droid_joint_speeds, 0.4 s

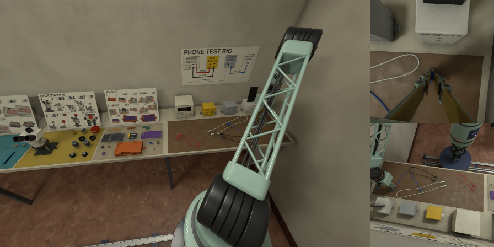R joints 76 63 75 0 42 -34, 266 -916 23, 0 0 -100, -67 -74 0, 12. Torso joints 180. Base. Camera 40 155 830, 53 -49 -69, -68 -73 0

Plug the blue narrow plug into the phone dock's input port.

[-0.02, -0.02, -0.13, 0.00, 0.16, -0.06, 0.96, 0.000, 0.000, 0.000, 0.000]
